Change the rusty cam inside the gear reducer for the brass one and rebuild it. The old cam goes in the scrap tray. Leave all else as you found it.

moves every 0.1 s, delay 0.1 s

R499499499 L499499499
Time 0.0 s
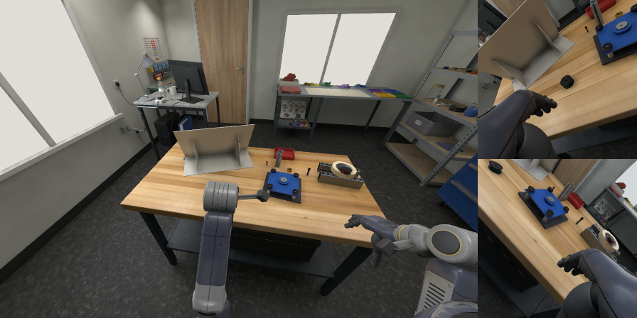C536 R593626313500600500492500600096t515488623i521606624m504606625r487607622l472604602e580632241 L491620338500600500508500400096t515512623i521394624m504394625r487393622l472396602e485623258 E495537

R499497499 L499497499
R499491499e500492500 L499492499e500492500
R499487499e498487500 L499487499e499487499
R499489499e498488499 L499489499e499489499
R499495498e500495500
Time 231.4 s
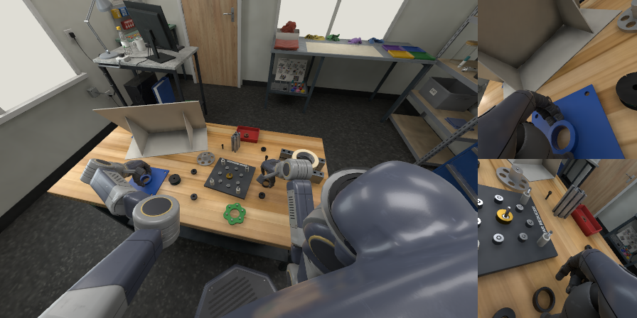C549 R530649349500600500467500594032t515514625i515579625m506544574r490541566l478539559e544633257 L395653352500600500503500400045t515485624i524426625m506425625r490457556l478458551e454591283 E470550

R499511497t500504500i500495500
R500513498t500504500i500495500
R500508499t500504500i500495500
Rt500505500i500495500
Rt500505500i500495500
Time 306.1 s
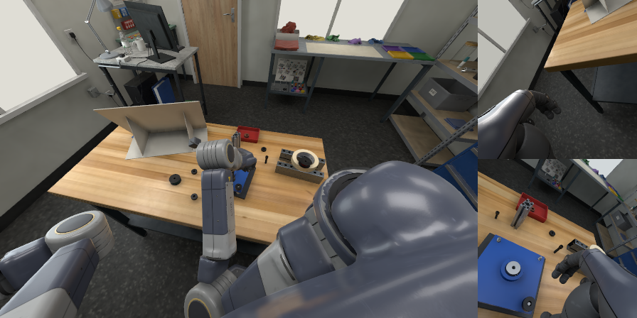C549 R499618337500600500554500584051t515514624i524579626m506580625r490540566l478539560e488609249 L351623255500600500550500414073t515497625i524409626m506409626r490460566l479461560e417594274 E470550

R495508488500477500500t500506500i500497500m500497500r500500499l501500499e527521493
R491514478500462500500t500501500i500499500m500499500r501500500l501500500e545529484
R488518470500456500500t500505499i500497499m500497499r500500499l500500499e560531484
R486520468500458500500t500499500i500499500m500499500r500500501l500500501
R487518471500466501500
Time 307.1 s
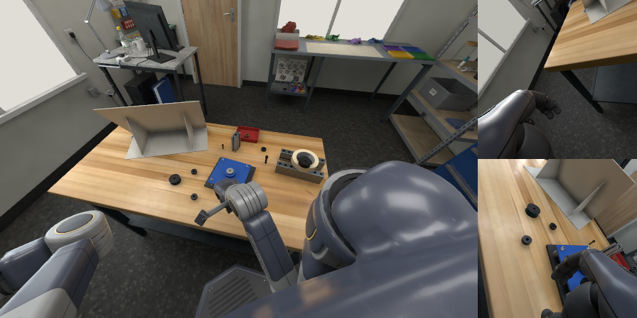C549 R487633312500600500447500585044t515517624i524576626m506577625r490540567l479539560e533627239 L350623255500600500550500414073t515497625i524409626m506409626r490460566l479461560e417594274 E470550

R489518474500458500500e520501501
R490510484500464501500
R490496500
R489489516499500500500
R485492529499507499500
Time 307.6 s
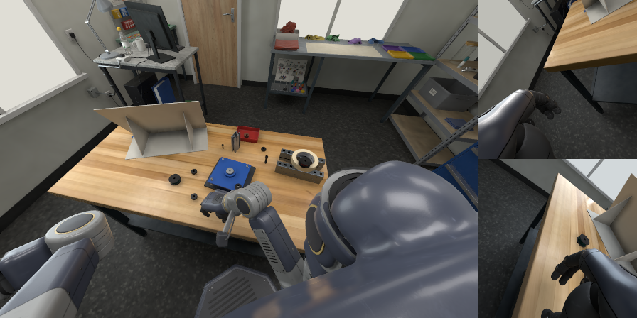C549 R480637305500600501411499545044t515517624i524576626m506577625r490540566l479539560e541629242 L350623255500600500550500414073t515497625i524409626m506409626r490460566l479461560e417594274 E470550

R480496538500507500500
R476499544500507500500
R474500547500507501500
R473500549500507501500
R473500549500507501500
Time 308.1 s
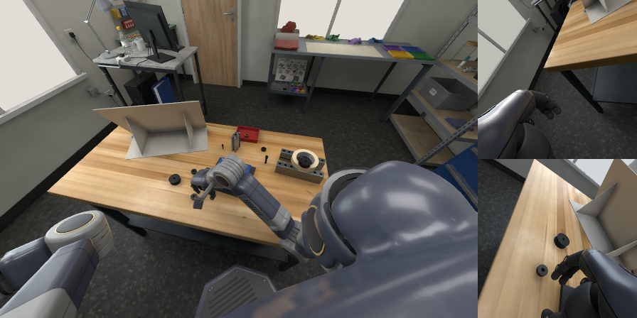C549 R467636328501600500417501556044t515517624i523576626m506577625r490540566l479539560e544632283 L350623255500600500550500414073t515497625i524409626m506409626r490460566l479461560e417594274 E470550

R472500550501507501500
R472503549501507501500 L501499499
R473507547501507501500
R476512543501507501500
R481517535501507501500
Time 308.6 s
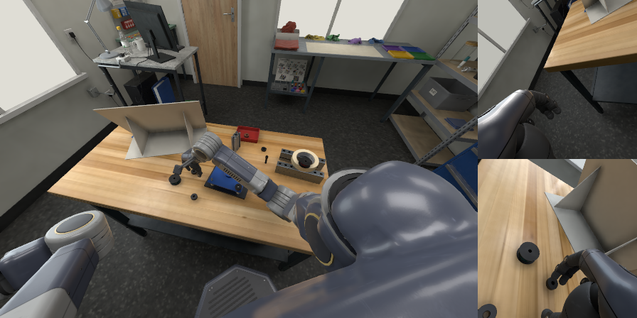C549 R452639355501600499425501566044t515517624i523576626m506577625r490540566l479539560e537622308 L351623255500600500550500414073t515497625i524409626m506409626r490460566l479461560e417594274 E470550

R487521525501507501500e491493508
R493522513501506501500
R498519505501505501500
R500511500
hold
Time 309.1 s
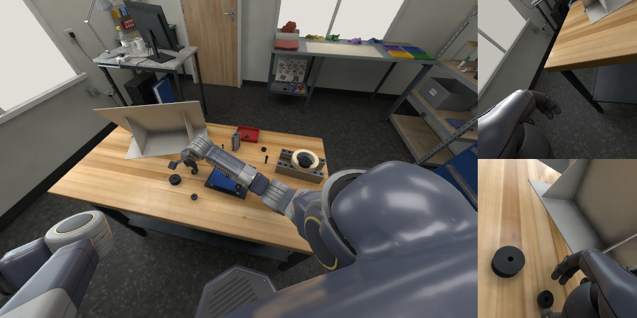C549 R446649364500600500433500574044t515517624i523576626m506577625r490540566l479539560e532619312 L351623255500600500550500414073t515497625i524409626m506409626r490460566l479461560e417594274 E470550

R501500499
hold
R501501500t500504501i500494500m500495500
R502504499
R502508499t500504501i500494500m500495500
R502512499t500505500i500494500m500495500
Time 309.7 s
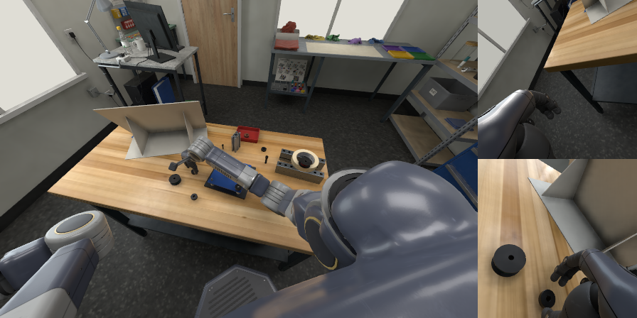C549 R446650364500600500433500574038t515520625i524572626m506573625r490540566l479539560e532619311 L351623255500600500550500414073t515497625i524409626m506409626r490460566l479461560e417594274 E470550

R501512499t500506500i500494500m500495500
R501507499t500506500i500493500m500495500
Rt500506500i500493500m500495500
Rt500501500i500496500m500495500
Ri500499499m500495500
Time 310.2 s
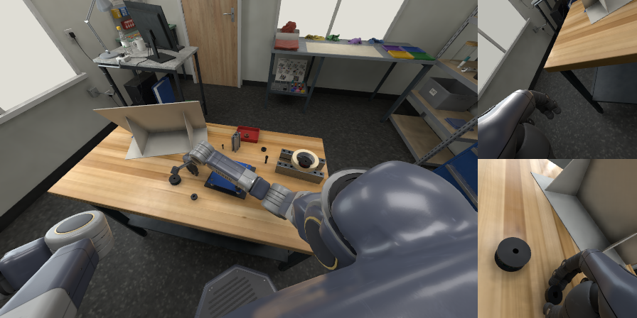C549 R447655364500600500433500574024t515526625i524564626m506566625r490540566l479539560e533621309 L351623255500600500550500414073t515497625i524409626m506409626r490460566l479461560e417594274 E470550

Rt500506498i500495498m500499499l500500499
Rt501514496i499493498m500497498r500500498l500500498
Rt501517496i499491498m500496498r500500497l501500497
Rm500494498r500500497
Rr500500497l501501497
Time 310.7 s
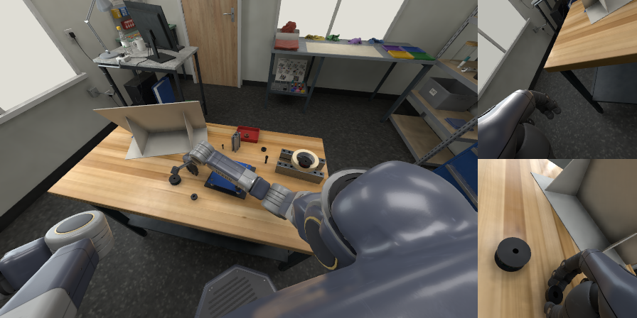C549 R447655364500600500433500574021t515528624i524562626m506564625r490540564l479539558e533621309 L351623255500600500550500414073t515497625i524409626m506409626r490460566l479461560e417594274 E470550

R501499500500499500500i498491497m500493497r500500497
R501492500500488500500t502515496r500500497l500500498
R502483500500474500500r500500497l500500498
R506474501500461500500t502517495i498490497m500493497l500500498
R512467503500453500500t503519494m500492497r500501497l500501498
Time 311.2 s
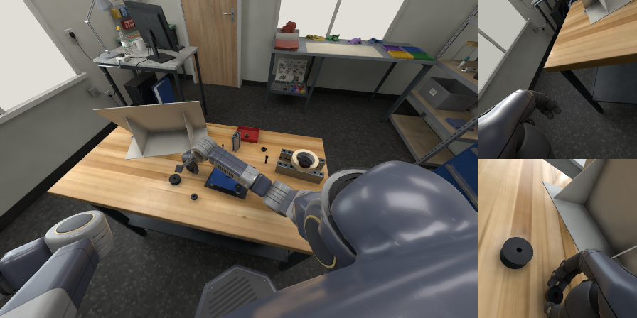C549 R447651364500600500420500560020t515528625i525562626m506564625r490540560l479540554e534619312 L351623255500600500550500414073t515497625i524409626m506409626r490460566l479461560e417594274 E470550

R525465507500450500500l500501498
R538468511499450500500i497489497
R548478513499449500500r499501499l500501499
R552487515499449500500
R549495514499449500500
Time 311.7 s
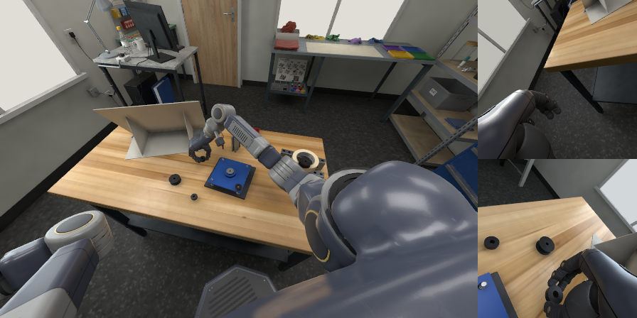C549 R462636369501600501404501473020t516529624i524562626m506564625r490541557l478541552e538605327 L351623255500600500550500414073t515497625i524409626m506409626r490460566l479461560e417594274 E470550

R541499511499449500500i498488496r500502499l500501499
R529505506499452499500
R517511503499456499500
R508509500499471499500
hold
